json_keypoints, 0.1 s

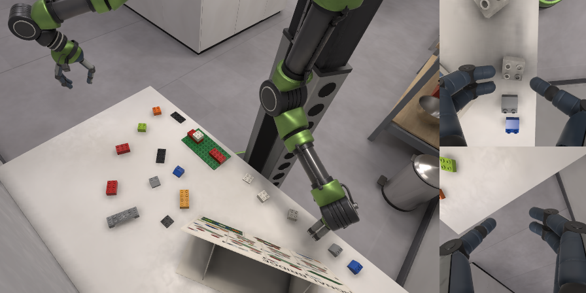R 646 -226 964, -1 0 -100, 100 1 -1, 46, tips 0 -33 146, 12 31 146, -12 31 146. L -22 463 793, 0 0 -100, -96 -29 0, 43, tips 0 31 129, 12 -29 130, -12 -29 130. Base. Camera 488 618 1629, -28 -54 -80, -94 33 11
{"right": {"points": [647.2, -225.8, 1083.7, 612.6, -226.6, 964.1, 679.0, -226.0, 963.4], "thumb": [0.0, -32.6, 145.6], "index": [11.5, 30.9, 146.5], "middle": [-11.5, 30.9, 146.5]}, "left": {"points": [-22.5, 463.1, 913.5, -52.6, 453.9, 793.5, 7.6, 471.8, 793.4], "thumb": [0.0, 30.6, 129.4], "index": [11.5, -29.4, 130.5], "middle": [-11.5, -29.3, 130.1]}, "base": [0.0, 0.0, 0.000]}

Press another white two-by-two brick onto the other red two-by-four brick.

{"right": {"points": [647.3, -225.8, 1083.7, 612.8, -226.6, 964.0, 679.1, -226.0, 963.3], "thumb": [0.0, -32.5, 144.9], "index": [11.5, 30.4, 146.2], "middle": [-11.5, 30.4, 146.2]}, "left": {"points": [-19.3, 461.1, 908.2, -38.6, 455.6, 788.2, -0.2, 466.0, 788.2], "thumb": [0.0, 19.3, 129.4], "index": [11.5, -18.0, 130.5], "middle": [-11.5, -17.9, 130.1]}}
